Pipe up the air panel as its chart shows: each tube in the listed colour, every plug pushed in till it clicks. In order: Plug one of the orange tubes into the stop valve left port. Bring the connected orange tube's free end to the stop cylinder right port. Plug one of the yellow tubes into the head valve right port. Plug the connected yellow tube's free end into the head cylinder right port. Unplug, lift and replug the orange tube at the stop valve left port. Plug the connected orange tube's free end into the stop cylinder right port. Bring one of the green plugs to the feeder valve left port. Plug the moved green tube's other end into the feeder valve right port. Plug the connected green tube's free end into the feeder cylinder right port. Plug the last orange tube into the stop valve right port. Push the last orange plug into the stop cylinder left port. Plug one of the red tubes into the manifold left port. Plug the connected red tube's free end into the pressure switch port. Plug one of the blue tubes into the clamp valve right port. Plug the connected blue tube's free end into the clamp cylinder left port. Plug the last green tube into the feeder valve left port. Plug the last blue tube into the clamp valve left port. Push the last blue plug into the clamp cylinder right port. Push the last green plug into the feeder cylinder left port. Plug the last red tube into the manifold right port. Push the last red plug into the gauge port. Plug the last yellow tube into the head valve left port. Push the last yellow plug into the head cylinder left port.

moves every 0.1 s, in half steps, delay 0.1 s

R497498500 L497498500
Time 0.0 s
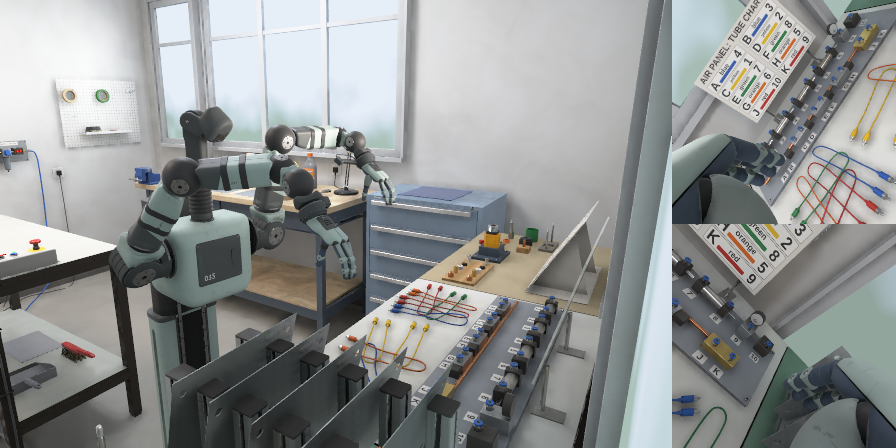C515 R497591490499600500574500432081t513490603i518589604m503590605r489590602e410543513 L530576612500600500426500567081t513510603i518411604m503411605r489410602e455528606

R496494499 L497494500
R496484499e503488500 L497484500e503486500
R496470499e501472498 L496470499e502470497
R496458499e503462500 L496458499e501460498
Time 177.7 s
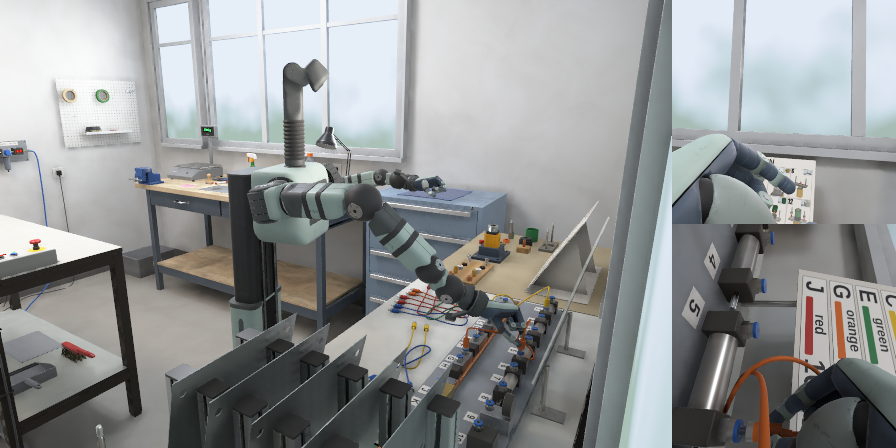C515 R605640498542574447590474535001t508530604i513550606m505537553r492537546e514559519 L592581667527541413411545494016t513481605i513440606m505464562r492466556e491587731

R492512497502500501500t508527487i506470484
R492514497503500500500t508529486i506469483
R491518496501500498500
R491518496501500498500i506468483
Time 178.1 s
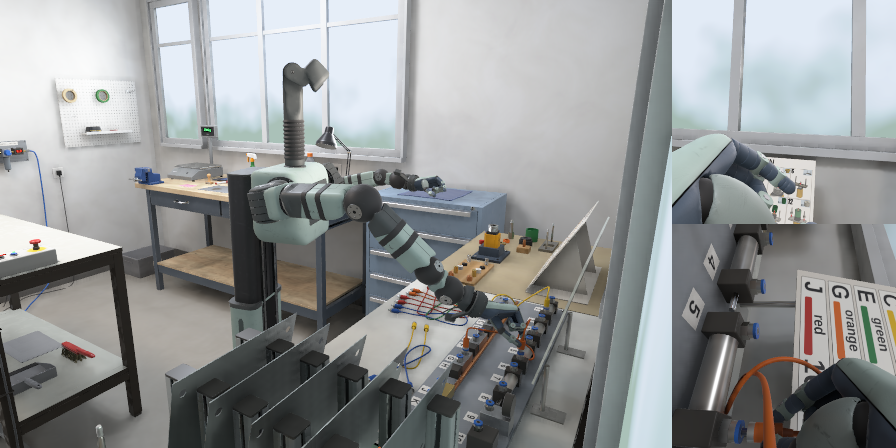C515 R605640498543574448590473535000t507532604i514550606m505537553r492537546e513560518 L592581667527541413411545494016t513481605i513440606m505464562r492466556e491587731

R491518496
hold
hold
hold
R490518493502500501500
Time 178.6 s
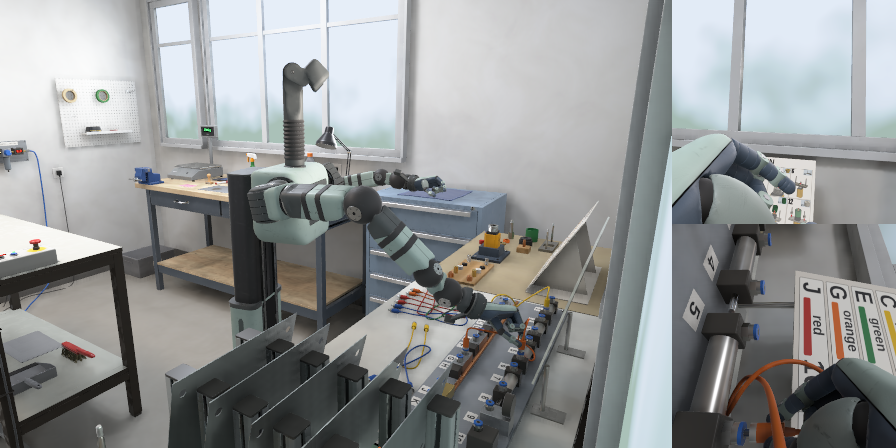C515 R605641498545573448589471535000t506533603i514550606m505537553r492537546e513561518 L592581667527541413411545494016t513481605i513440606m505464562r492466556e491587731

R488522493503500500500
R488524493503502500500
R488526493502502501500
R489524492500500503500
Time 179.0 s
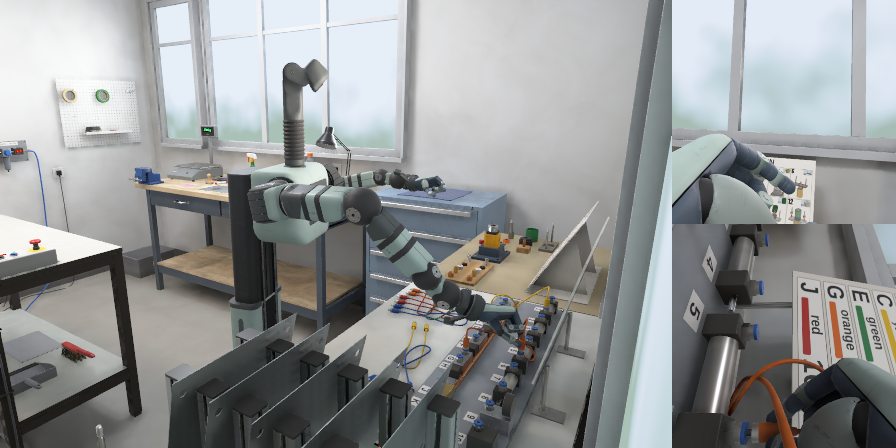C515 R605641498546572449588468534000t504534603i514551607m505537553r492537546e513562517 L591581667527541413411545494016t513481605i513440606m505464562r492466556e492587731

hold
hold
R495506496
R499496502t511517493i504475488m500500502r500499502
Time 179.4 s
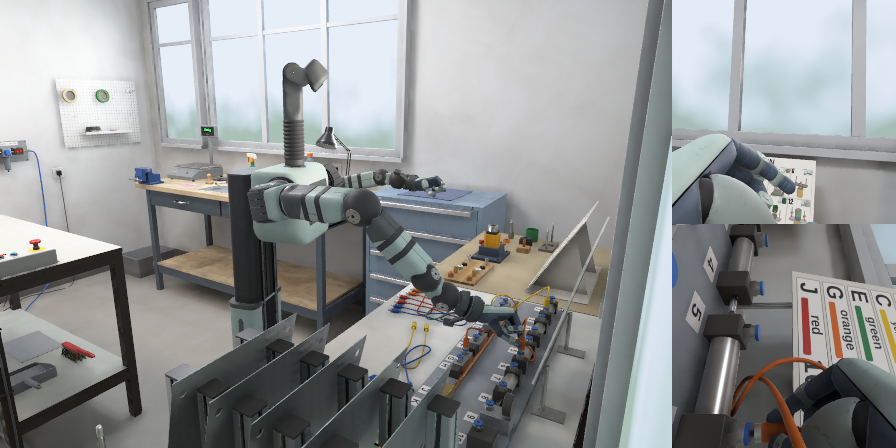C515 R605642498547572449588467535000t503535602i514551607m505537553r492537546e513563517 L592581667527541413411545494016t513481605i513440606m505464562r492466556e492587731

R499494502t510501500i501492496m500499506r500499504
Rt508490502i499504499m500498506r500498507
Rt509490501i499507499m500500507r500499506
Rt507490501i498507499m500500504r500499506
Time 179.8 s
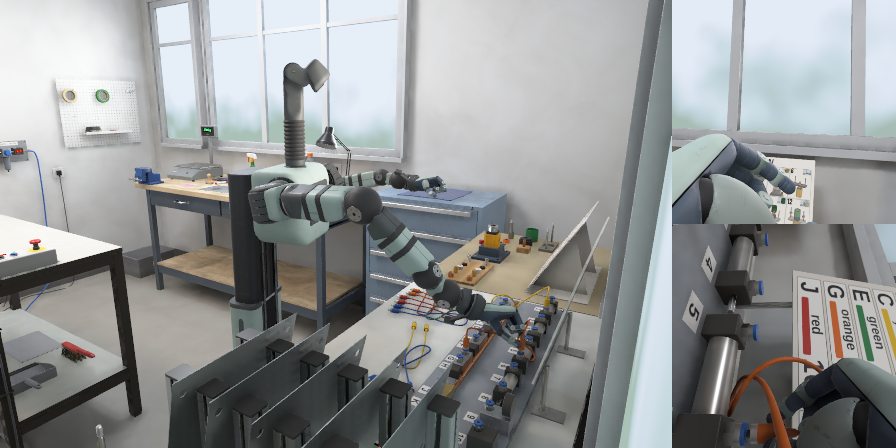C515 R605641498545573449589469534001t507530604i514551606m505536557r492535550e513561518 L592581667527542413411545494016t513481605i513440606m505464562r492466556e492587731

Rt503495500m500501503r500499506
Rt500499500i499501500
hold
hold
